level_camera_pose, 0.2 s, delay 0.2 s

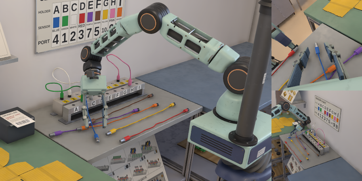R -78 794 1524, 16 70 -69, -98 0 -22, 54. Base. Camera 855, 4 39 92, 100 -9 0
R480698631516570431402500478054 B500500500

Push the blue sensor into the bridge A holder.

R481704629513578438402499478024
